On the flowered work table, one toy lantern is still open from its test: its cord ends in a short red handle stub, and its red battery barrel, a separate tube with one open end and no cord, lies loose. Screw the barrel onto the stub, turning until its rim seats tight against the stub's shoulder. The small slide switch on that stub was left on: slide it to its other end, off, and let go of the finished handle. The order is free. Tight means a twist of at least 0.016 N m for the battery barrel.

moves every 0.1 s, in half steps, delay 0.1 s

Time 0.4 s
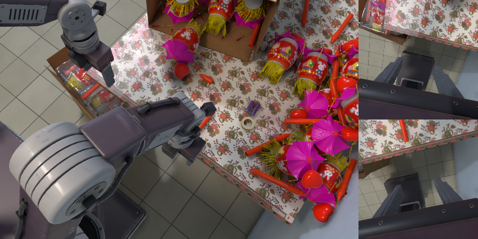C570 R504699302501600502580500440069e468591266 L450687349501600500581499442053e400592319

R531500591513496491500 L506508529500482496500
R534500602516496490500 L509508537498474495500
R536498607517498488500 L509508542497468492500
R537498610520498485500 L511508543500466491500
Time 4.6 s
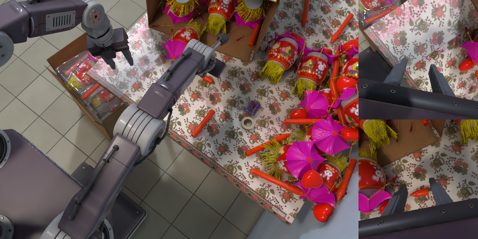C570 R533731382526588539584500446050e481662301 L458726379519598503597481514050e405632335

hold
L499498497
R498498499
hold
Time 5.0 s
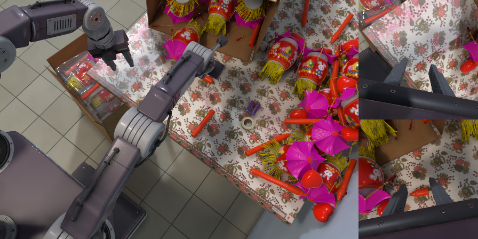C570 R532732382526588539584500446050e481664301 L458726379519598503597481514050e404634335

hold
R502508501500500500467
R503516503503500499500
R507530508
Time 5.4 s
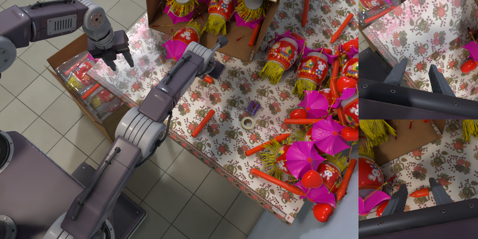C570 R533734382526588540584500446046e481665301 L458726379519598503597481514050e404634335

R511540510503498497500
R509542509
R506538507503500499500
R503530503503500499500
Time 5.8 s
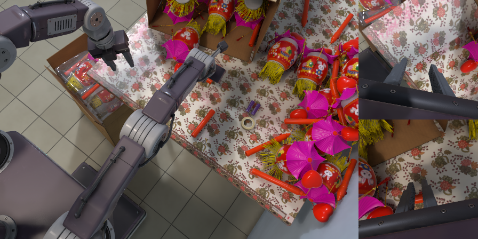C570 R535743385526587541584500446017e483674303 L458726379519598503597481514050e404634335

R500522500503500499500
R495510491500504500500
R491502482499510502500
R484498473497516501500
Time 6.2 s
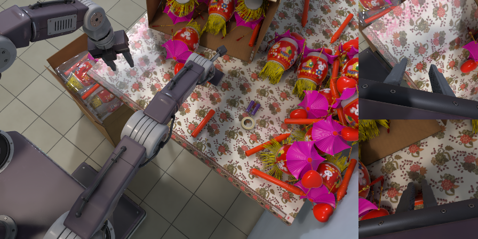C570 R535746384527587541583500444017e483674303 L458726379519598503597481514050e404634335

R479498464495520502500
R476500462493526506500
R476500462493528506500
R474500461493530506500
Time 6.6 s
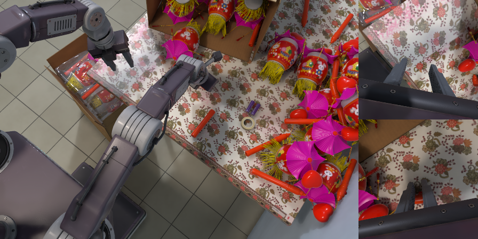C570 R531746377531589533573500431017e480664302 L458726379519598503597481514050e404634335

R470500464495530506500
R469500466494530508500
R467500467494530508500
R466500469494530508500
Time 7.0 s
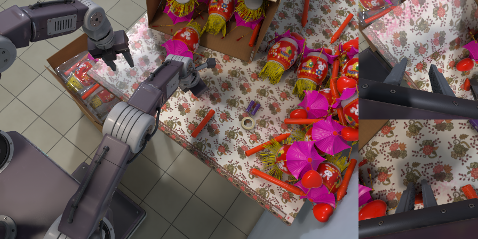C570 R524746370533592523555501417017e476659302 L458726379519598503597481514050e404634335

R464500472495530506500
R463500476497530507500
R461500475496530509500
R461500480496530509500
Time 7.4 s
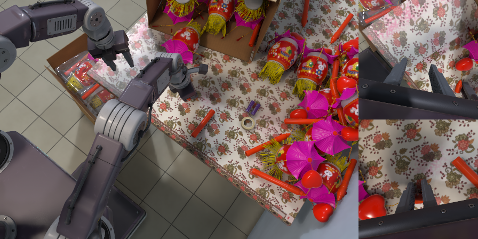C570 R517746364532594512535501406017e472656302 L458726379519598503597481514050e404634335

R463500481497528507500
R469500486499522506500
R478498490499514506500
R487500494498508504500
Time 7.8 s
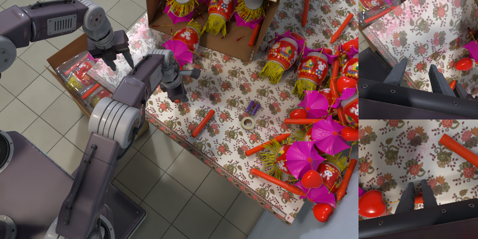C570 R510747361528596505517501401017e469655303 L458726379519598503597481514050e404634335

hold
hold
R499498497
hold
R501496498500500500533
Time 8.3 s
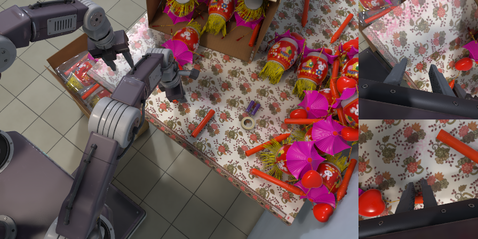C570 R509747361527596504514500401017e468655303 L458726379519598503597481514050e404634335

R501486498
R501474498500498500500
R505452498500488500500
R508436493500478500500 L501500498
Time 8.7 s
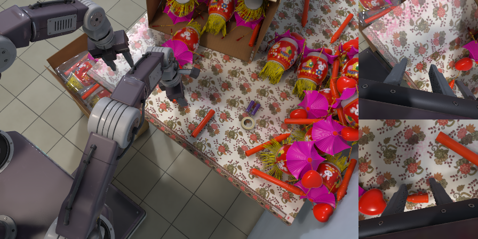C570 R509744360527596504515500401050e468654303 L458726379519598503597481514050e404634335

R510448474500472500500 L510500493
R514468456499468502500 L524500487
R513486449499464502500 L546504477500504500500
R512498446499464502500 L567508469500506500500
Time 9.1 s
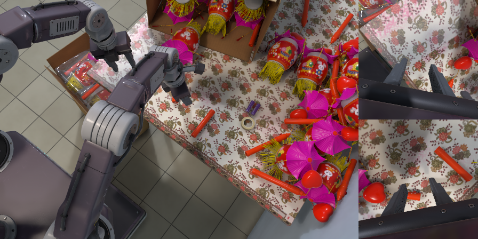C570 R512733354525596510538500407050e469641293 L462727378519598503597481513050e408636335

R512502446500464500500 L581510463500508500500
R512500446500464500500 L590510458501510498500
R510500445497464501500 L593514457501510498500
R512502441497464501500 L591516456499510497500
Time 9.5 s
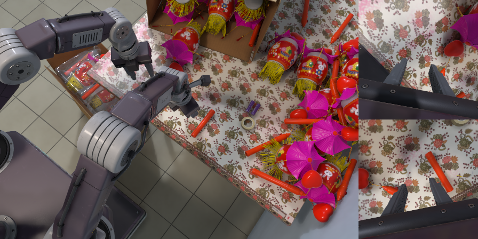C570 R514734344522596517559501419050e471635286 L478729371518598502598482508050e416643333

R513502438497466501500 L585518460499508497500
R511502437497470501500 L575518466499506497500
R508502449497480501500 L553514476
R504500467 L531510486
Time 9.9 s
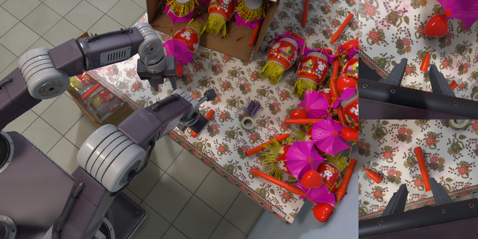C570 R517735330516597521579500438050e473630276 L497733361518598500598482502050e429661331

R501498483500498500500 L514504493
L503500499501500498500
hold
hold
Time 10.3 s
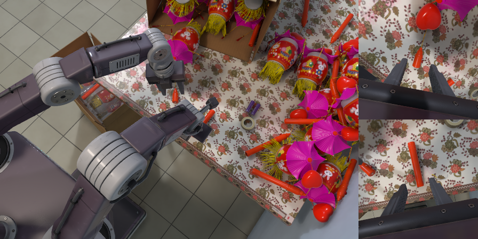C570 R518735327515597521580501440050e474629275 L500734360519598500598481502050e431664331

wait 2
R497498501
hold
R497498501 L496496500
hold
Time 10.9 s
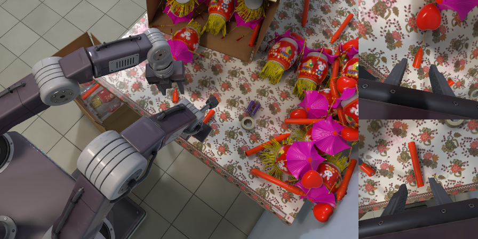C570 R518735327515597521580501440050e474629275 L500734360519598500598481502050e431663331

hold
hold
R502512501500500500488 L501512498500502500485
R505526503 L505528498501502498500
R508538506 L508542497501504498500
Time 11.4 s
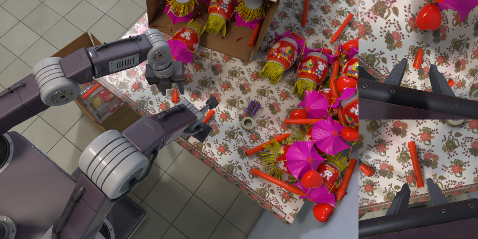C570 R518738328515597521580501440038e475631277 L501737360519598500598481501042e431664331

R507546508499500497500 L510546498500504496500
R506540507 L507538499
R502526505 L503526499
R499512502 L501512498
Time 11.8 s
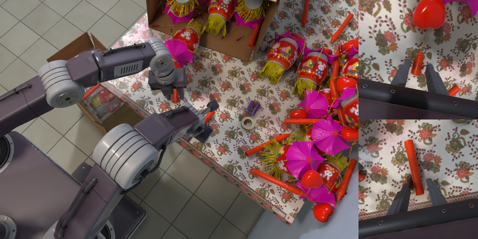C570 R520746329516597520580499440038e478635280 L503745360521598499598479499035e432668332

hold
hold
R500498500500500500474 L498500499500500500479
hold
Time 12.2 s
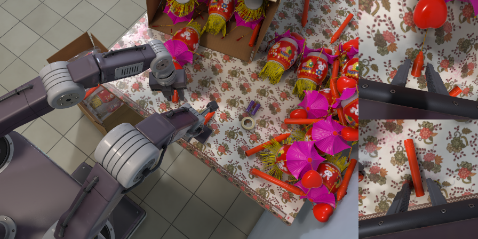C570 R520747329516597520580499440034e479636281 L503746360521598500598479499027e432669332

hold
hold
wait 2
R498488499 L498492499
R496476498500496500500 L497486501
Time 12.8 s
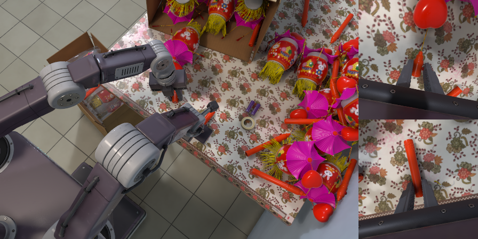C570 R520747329516597520580499440018e479636281 L503746360521598500598479499024e432669332

R489462499500480496500 L493474506500494500500
R480454500498462490500 L487468509501488503500
R468460498496450489500 L481468513500484504500
R457476498496444489500 L478472519500482504500
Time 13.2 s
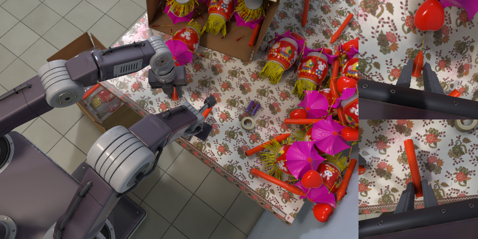C570 R518739329516596523590495457018e474631277 L501741362519598501598480505024e431667332

R450490499497442488500 L481482518500486504500
R449496501497444488500 L486490511499492502500
R449500510496450489500 L492496503
R451504519497458492500
